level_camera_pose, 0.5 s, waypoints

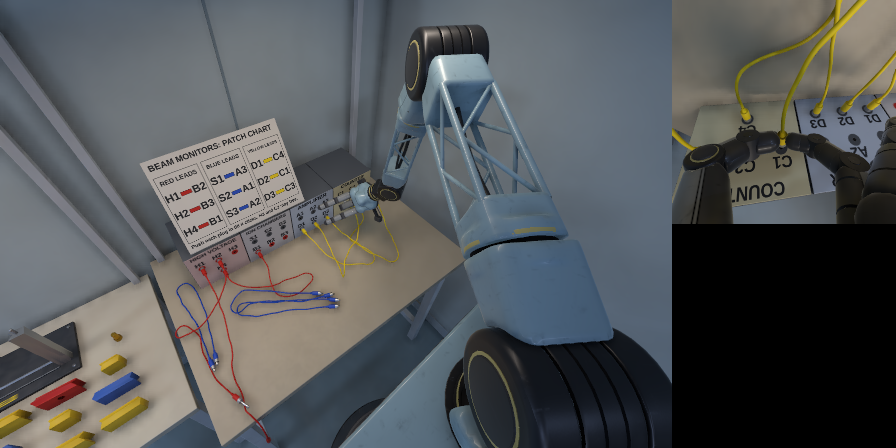R 47 850 857, -47 77 44, -79 -15 -59, 6, tips 0 -17 158, 30 126 156, 0 12 161, -30 126 156. Camera 952, 0 75 67, 100 0 0
R512713464453577544421485441006t500500500i500500500m500500500r500500500

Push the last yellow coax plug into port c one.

R510713467453577544421485441000t500516490i500500499m500475482
